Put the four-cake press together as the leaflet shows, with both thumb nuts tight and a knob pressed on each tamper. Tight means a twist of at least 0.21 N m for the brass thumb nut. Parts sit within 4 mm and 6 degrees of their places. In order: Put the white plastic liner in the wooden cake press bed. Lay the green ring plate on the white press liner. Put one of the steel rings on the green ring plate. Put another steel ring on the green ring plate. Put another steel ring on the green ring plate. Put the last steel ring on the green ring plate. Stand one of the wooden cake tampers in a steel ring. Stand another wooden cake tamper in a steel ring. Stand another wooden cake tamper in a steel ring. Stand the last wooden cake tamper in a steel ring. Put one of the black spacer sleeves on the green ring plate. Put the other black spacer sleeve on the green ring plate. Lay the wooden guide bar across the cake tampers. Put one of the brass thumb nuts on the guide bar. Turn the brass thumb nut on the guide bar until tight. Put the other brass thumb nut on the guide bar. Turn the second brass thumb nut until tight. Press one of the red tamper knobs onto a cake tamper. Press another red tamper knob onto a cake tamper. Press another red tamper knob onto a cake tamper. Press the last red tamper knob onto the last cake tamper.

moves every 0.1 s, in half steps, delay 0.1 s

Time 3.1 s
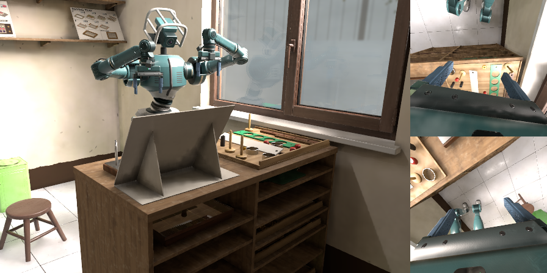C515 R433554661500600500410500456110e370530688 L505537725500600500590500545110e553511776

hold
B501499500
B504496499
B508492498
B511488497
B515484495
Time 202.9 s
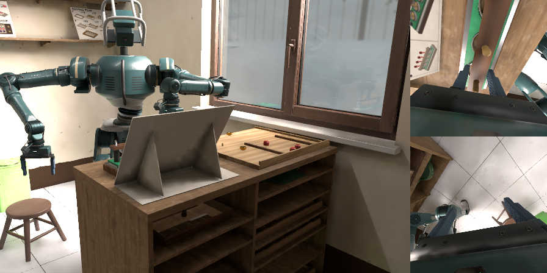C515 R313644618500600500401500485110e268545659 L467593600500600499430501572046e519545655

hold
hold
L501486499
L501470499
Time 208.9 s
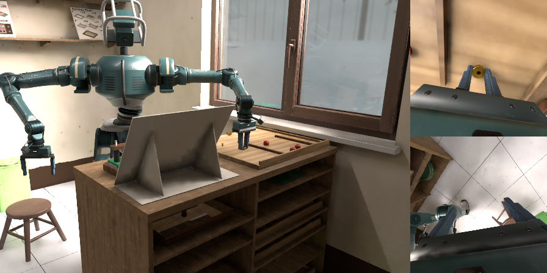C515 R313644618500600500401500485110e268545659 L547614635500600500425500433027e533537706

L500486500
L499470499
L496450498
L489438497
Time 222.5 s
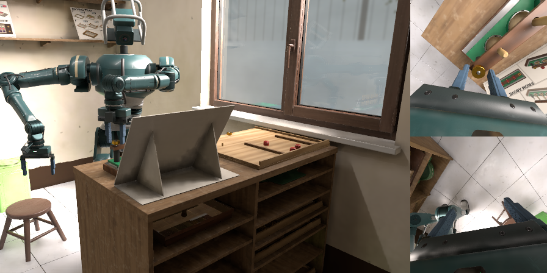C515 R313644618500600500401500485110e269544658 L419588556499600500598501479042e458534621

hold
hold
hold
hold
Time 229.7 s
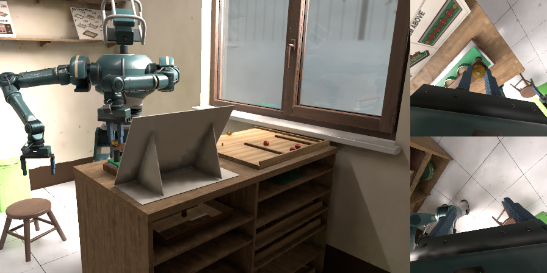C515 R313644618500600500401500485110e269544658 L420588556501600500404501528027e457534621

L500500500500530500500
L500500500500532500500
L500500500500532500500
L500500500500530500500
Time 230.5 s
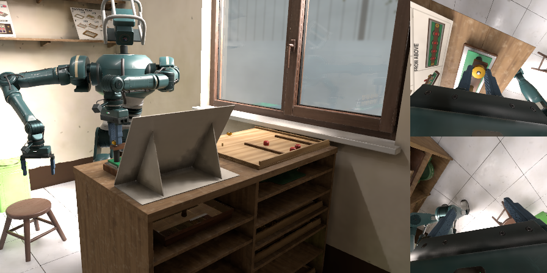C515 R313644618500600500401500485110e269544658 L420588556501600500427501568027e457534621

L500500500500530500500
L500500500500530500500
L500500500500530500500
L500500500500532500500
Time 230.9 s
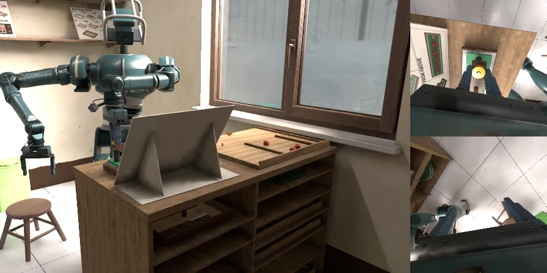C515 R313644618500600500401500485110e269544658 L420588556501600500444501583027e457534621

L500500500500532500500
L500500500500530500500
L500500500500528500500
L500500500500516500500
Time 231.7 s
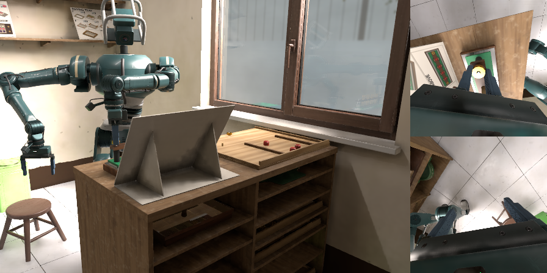C515 R313644618500600500401500485110e269544658 L420588556501600499469501595027e458534621

L500500500500556500500
L500500500500566500500
L500500500500568500500
L500500500500568500500
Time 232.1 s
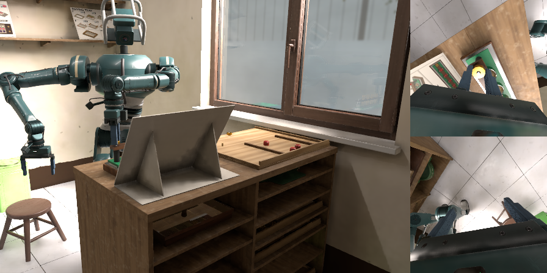C515 R313644618500600500401500485110e269544658 L420588555501600499510501600027e458534621

L500500500500568500500
L500500500500568500500
L500500500500568500500
L500500500500568500500
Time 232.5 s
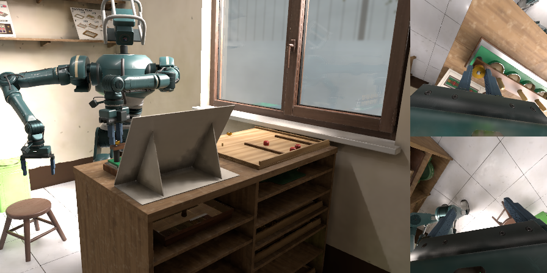C515 R313644618500600500401500485110e269544658 L420588555500600499552501586027e459534621

L500500500500568500500
L500500500500570500500
L501500501500570500500
L501500501500568500500
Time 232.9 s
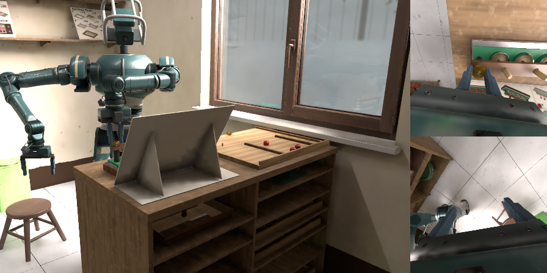C515 R313644618500600500401500485110e269544658 L420588556499600499590501543027e459534621

L500500500501568499500
L500500500501562499500
L500500500500536500500
L500500500500512500500
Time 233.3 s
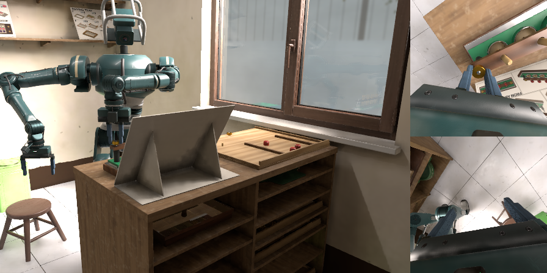C515 R313644618500600500401500485110e269544658 L419588556499600500600501502027e458534621

hold
hold
L500500500500500500515
hold
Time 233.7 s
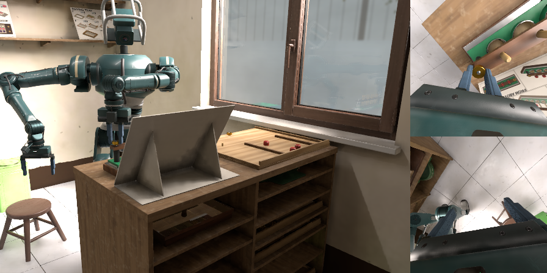C515 R313644618500600500401500485110e269544658 L419588556499600500600501496027e458534621

hold
hold
hold
hold
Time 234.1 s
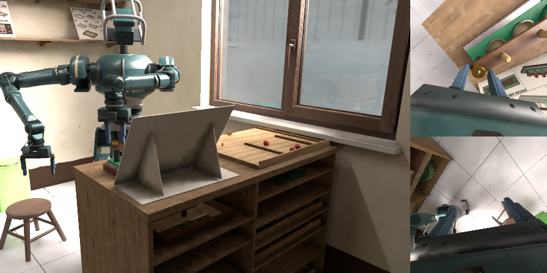C515 R313644618500600500401500485110e269544658 L419588556499600500600501496042e458534621

hold
hold
hold
hold
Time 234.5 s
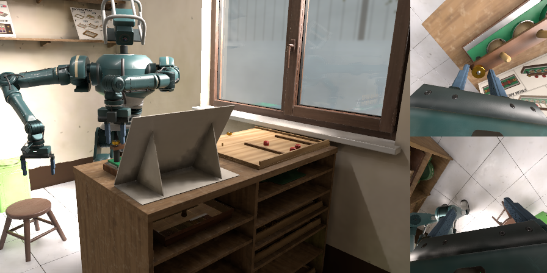C515 R313644618500600500401500485110e269544658 L419588556499600500600501496042e458534621

hold
hold
hold
hold
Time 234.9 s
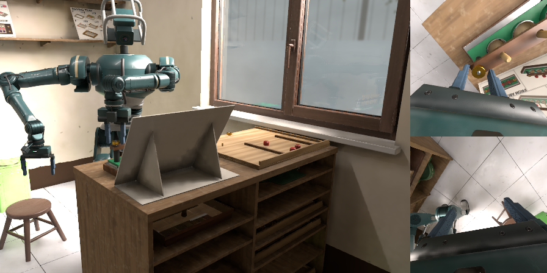C515 R313644618500600500401500485110e269544658 L419588556499600500600501496042e458534621

L500500500500494500500
L500500500500472500500
L500500500500450500500
L500500500500440500500
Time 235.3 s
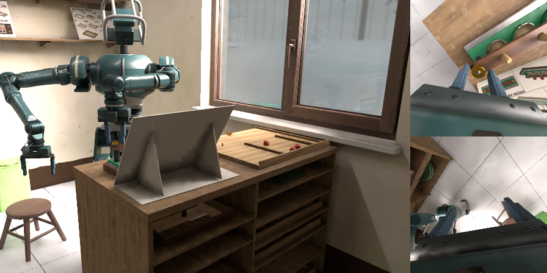C515 R313644618500600500401500485110e269544658 L419588556499600500599501510042e458534621

L500500500500438500500
L500500500500438500500
L500500500500438500500
L500500500500438500500
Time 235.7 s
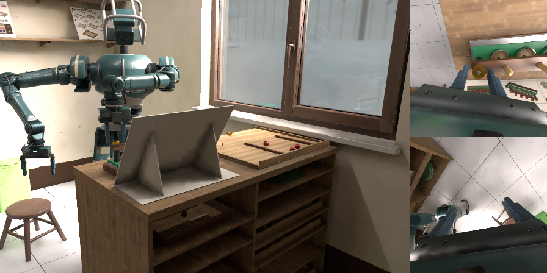C515 R313644618500600500401500485110e269544658 L419588556500600499587501549042e458534621

L500500500500438500500
L500500500500438500500
L500500500500438500500
L500500500500438500500
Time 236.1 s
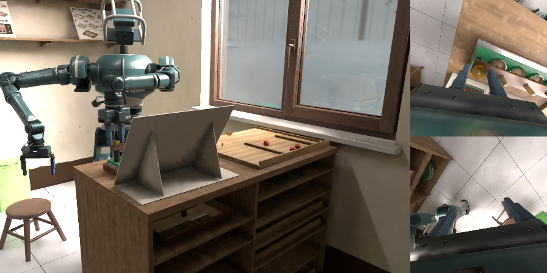C515 R313644618500600500401500485110e269544658 L420588555500600499556501583042e458534621

L500500500500438500500
L500500500500438500500
L500500500500438500500
L500500500500438500500
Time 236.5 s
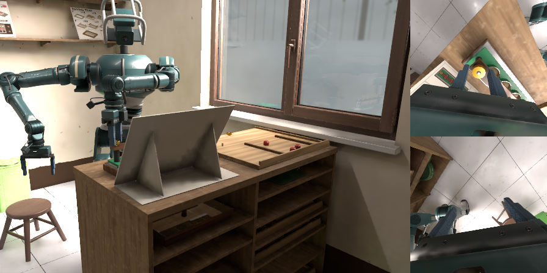C515 R313644618500600500401500485110e269544658 L420588555500600499513500599042e458534621

L500500500500438500500
L500500500499438499500
L499500501499438499500
L500500500500438500500
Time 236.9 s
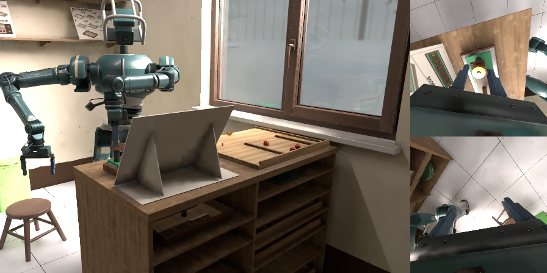C515 R313644618500600500401500485110e269544658 L420588555501600499461501592042e457534621

L500500500500438500500
L500500500500438500500
L501500501500438500500
L501500501500438500500
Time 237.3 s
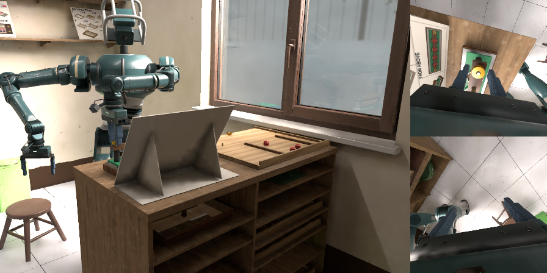C515 R313644618500600500401500485110e269544658 L420588556501600500428501569042e457534621

L500500500500438500500
L500500500500438500500
L500500500500438500500
L500500500500444500500
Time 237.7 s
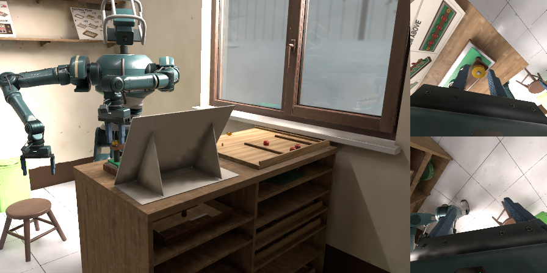C515 R313644618500600500401500485110e269544658 L420588556501600500404501530042e457534621

L500500500500468500500
L500500500500490500500
hold
hold
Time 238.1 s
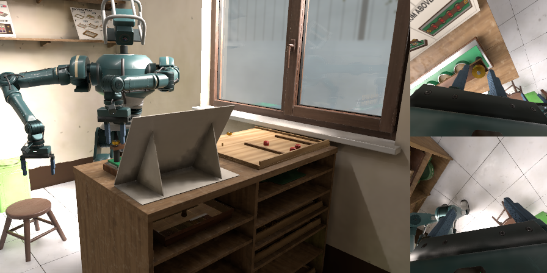C515 R313644618500600500401500485110e269544658 L420588556501600501400501504042e457534621

hold
hold
hold
L500500500500500500497
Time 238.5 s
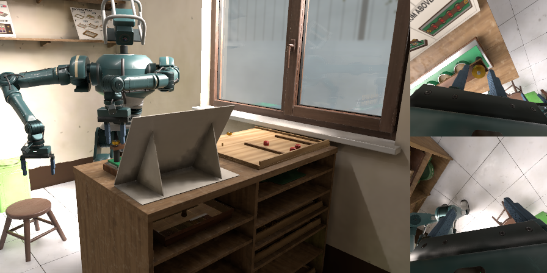C515 R313644618500600500401500485110e269544658 L420588556501600501400501504042e457534621

hold
L500500500500500500497
L500500500500500500497
hold
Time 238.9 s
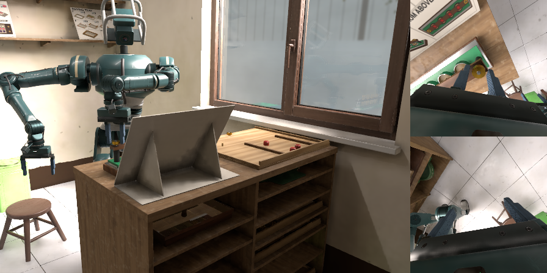C515 R313644618500600500401500485110e269544658 L420588556501600501400501504039e457534621

L500500500500500500497
hold
L500500500500500500497
hold
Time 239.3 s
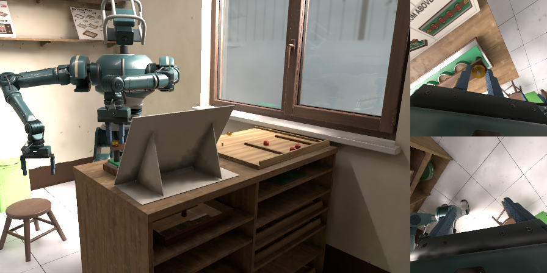C515 R313644618500600500401500485110e269544658 L420588556501600501400501504033e457534621

L500500500500500500497
hold
L500500500500500500497
hold
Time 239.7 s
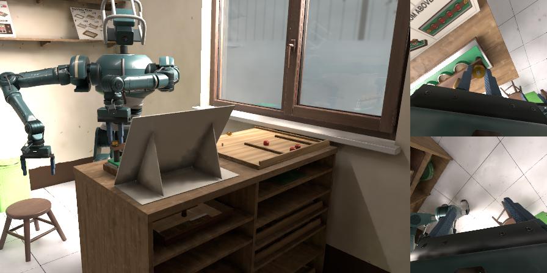C515 R313644618500600500401500485110e269544658 L420588556501600501400501504028e457534621

hold
L500500500500500500497
hold
hold
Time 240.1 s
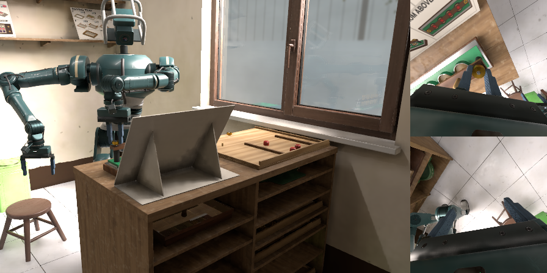C515 R313644618500600500401500485110e269544658 L420588556501600501400501504027e457534621

hold
hold
hold
hold
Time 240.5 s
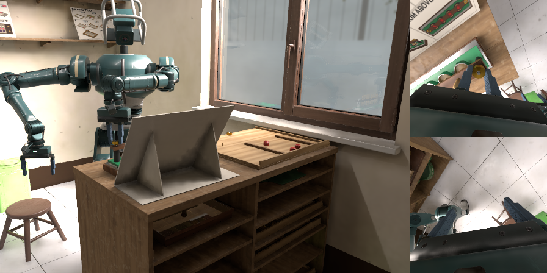C515 R313644618500600500401500485110e269544658 L420588556501600501400501504027e457534621

hold
hold
hold
hold
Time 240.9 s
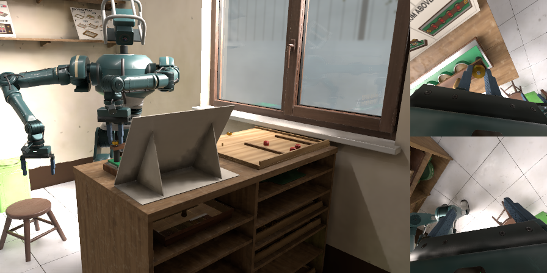C515 R313644618500600500401500485110e269544658 L420588556501600501400501504027e457534621

hold
hold
hold
hold
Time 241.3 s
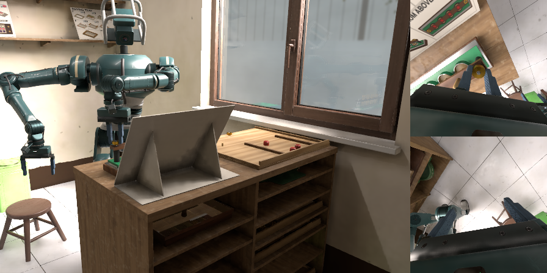C515 R313644618500600500401500485110e269544658 L420588556501600501400501504027e457534621

hold
hold
hold
L500500500500508500500
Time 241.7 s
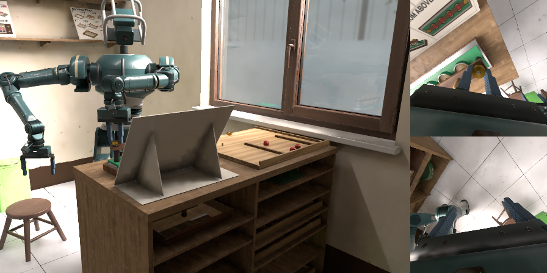C515 R313644618500600500401500485110e269544658 L420588556501600501400501504027e457534621

L500500500500536500500
L500500500500564500500
L500500500500578500500
L500500500500580500500
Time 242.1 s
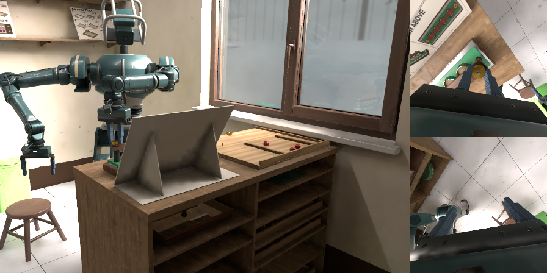C515 R313644618500600500401500485110e269544658 L420588556501600500404501528027e457534621

L500500500500580500500
L500500500500580500500
L500500500500580500500
L500500500500580500500
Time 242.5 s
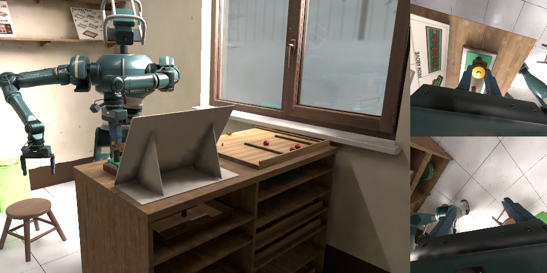C515 R313644618500600500401500485110e269544658 L420588556501600500443501582027e458534621

L500500500500580500500
L500500500500580500500
L500500500500580500500
L500500500500580500500
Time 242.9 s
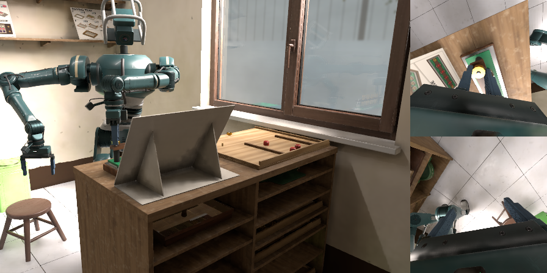C515 R313644618500600500401500485110e269544658 L420588555501600499499501600027e458534621

L500500500500580500500
L500500500500580500500
L500500500500580500500
L500500500500580500500
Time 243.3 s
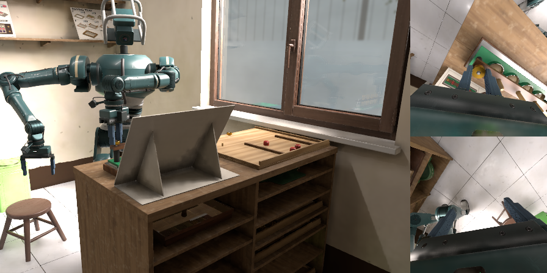C515 R313644618500600500401500485110e269544658 L420588555500600499549501587027e458534621

L500500500500580500500
L500500500500580500500
L500500500500580500500
L500500500500580500500
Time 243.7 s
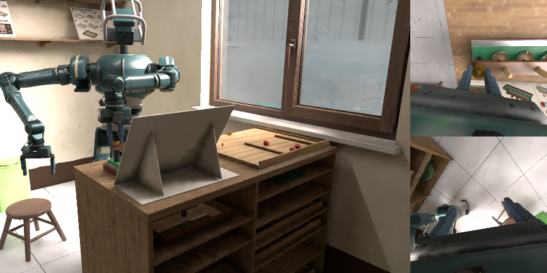C515 R313644618500600500401500485110e269544658 L420588556499600499590501544027e459534621

L500500500500574500500
L500500500500544500500
hold
L500500500500502500500
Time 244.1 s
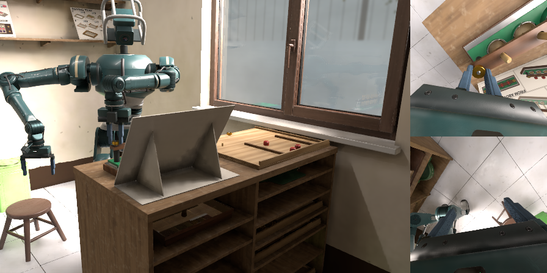C515 R313644618500600500401500485110e269544658 L419588556499600499600501497027e459534621

hold
hold
L500500500500500500515
hold
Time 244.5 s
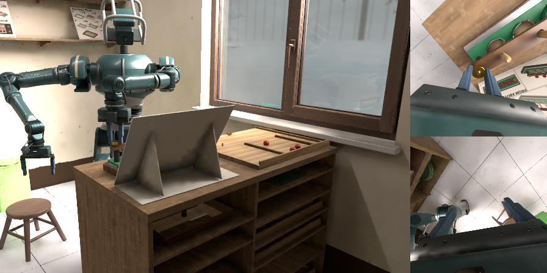C515 R313644618500600500401500485110e269544658 L419588556499600499600501496028e459534621

hold
hold
hold
hold
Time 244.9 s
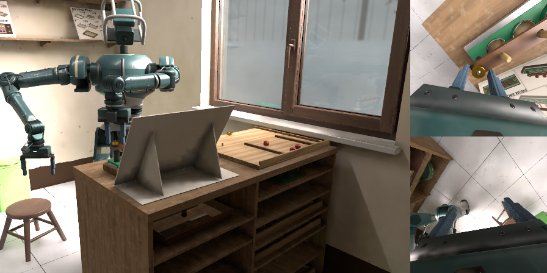C515 R313644618500600500401500485110e269544658 L419588556499600499600501496042e459534621

hold
hold
hold
hold
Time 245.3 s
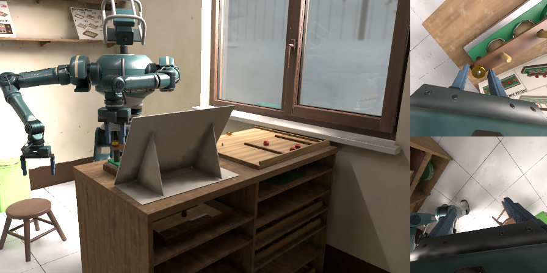C515 R313644618500600500401500485110e269544658 L419588556499600499600501496042e459534621

hold
hold
hold
hold
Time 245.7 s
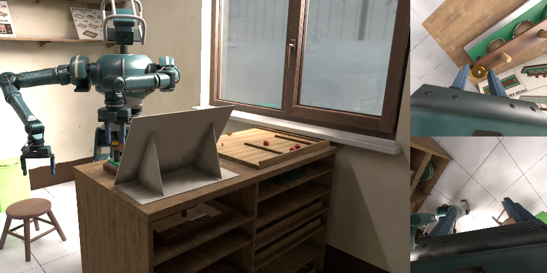C515 R313644618500600500401500485110e269544658 L419588556499600499600501496042e459534621

L500500500500494500500
L500500500500472500500
L500500500500450500500
L500500500500440500500
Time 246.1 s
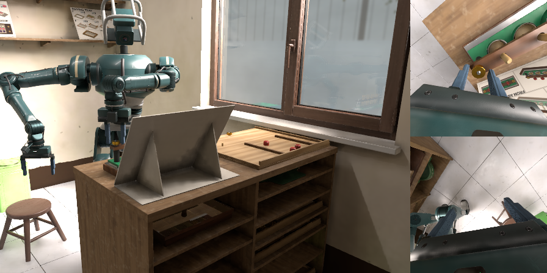C515 R313644618500600500401500485110e269544658 L419588556499600499599501510042e459534621

L500500500500438500500
L500500500500438500500
L500500500500438500500
L500500500500438500500
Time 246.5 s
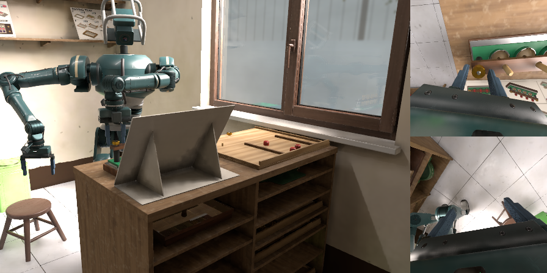C515 R313644618500600500401500485110e269544658 L420588556500600499584501554042e459534621

L500500500500438500500
L500500500500438500500
L500500500500438500500
L500500500500438500500
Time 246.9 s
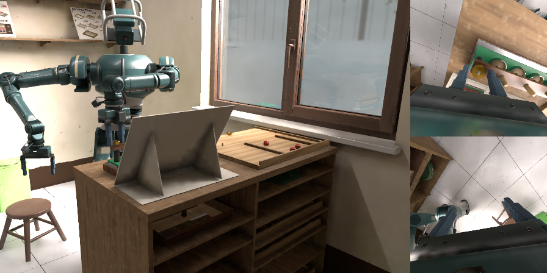C515 R313644618500600500401500485110e269544658 L420588555500600499556501583042e458534621

L500500500500438500500
L500500500500438500500
L500500500500438500500
L500500500500438500500
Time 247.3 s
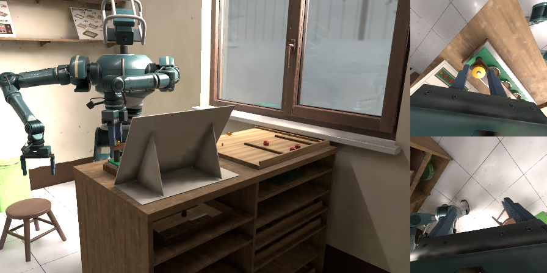C515 R313644618500600500401500485110e269544658 L420588555501600499507501600042e458534621

L500500500500438500500
L500500500499438499500
L500500500499438499500
L499500501500438500500
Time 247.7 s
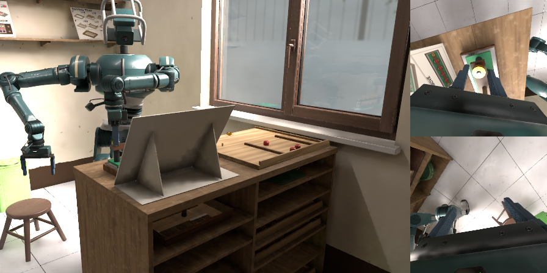C515 R313644618500600500401500485110e269544658 L420588555502600499461501592042e457534621

L499500501500438500500
L500500500500440500500
L500500500500440500500
L500500500500438500500
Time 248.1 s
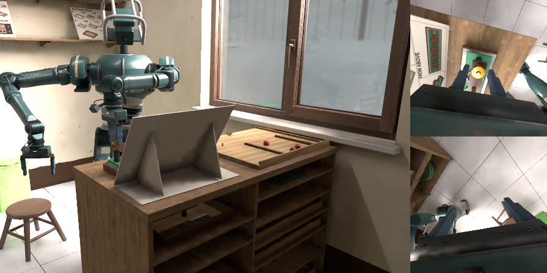C515 R313644618500600500401500485110e269544658 L420588556502600500428501570042e457534621

L500500500500438500500
L500500500500438500500
L500500500500438500500
L500500500500444500500
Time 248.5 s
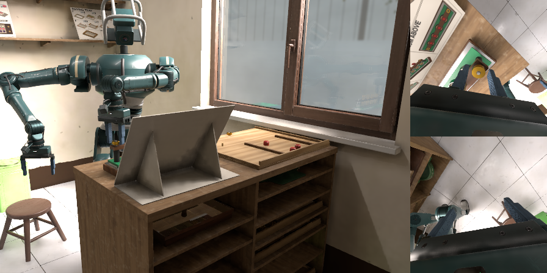C515 R313644618500600500401500485110e269544658 L420588556501600501403501525042e456534621

L500500500500466500500
hold
hold
hold
